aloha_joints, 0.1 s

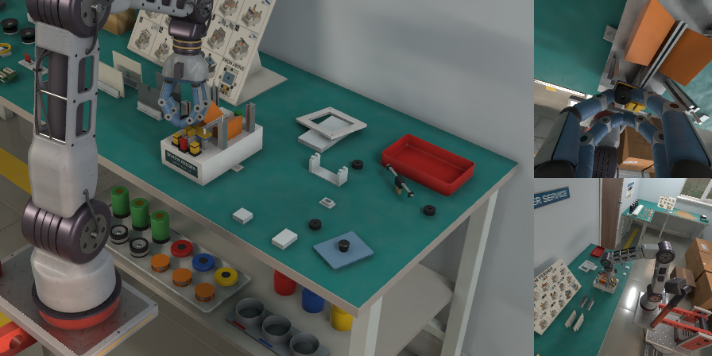R joints -11 6 113 -4 76 78, 680 54 118, -24 -11 -96, 41 -91 1, 18, tips 18 -17 146, 18 17 146, -18 5 142, -18 -5 142. Torso joints 156. Base. Camera -389 -1053 1100, 62 51 -59, 64 -76 2
[-0.194, 0.099, 1.967, -0.069, 1.334, 1.369, 0.14, 0.018, -0.017, 0.146, 0.018, 0.017, 0.146, -0.018, 0.005, 0.142, -0.018, -0.005, 0.142, 0.156, 0.000, 0.000, 0.000]

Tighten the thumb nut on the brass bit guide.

[-0.167, 0.099, 1.966, -0.021, 1.338, 1.499, 0.02, 0.018, 0.006, 0.135, 0.018, -0.014, 0.129, -0.018, -0.015, 0.131, -0.018, 0.014, 0.131, 0.156, 0.000, 0.000, 0.000]
